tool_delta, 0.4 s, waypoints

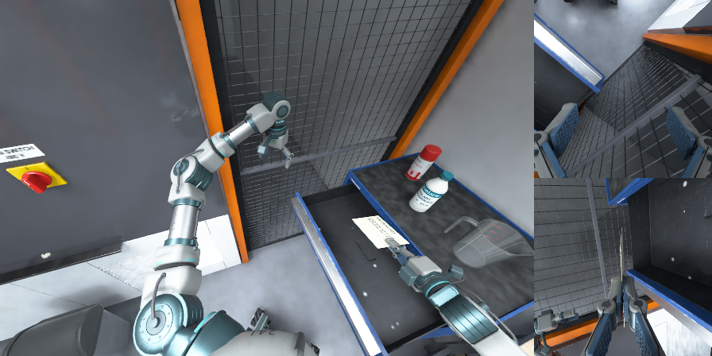R 383 582 262, -14 38 91, 5 92 -38, 0. L 28 493 542, 0 100 0, -87 0 49, 96. Base. Head 29 47. Camera 873, 0 73 68, 100 0 0

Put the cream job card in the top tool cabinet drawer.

R494519653487496497500 L498502501500500500500 B500500500 E499500
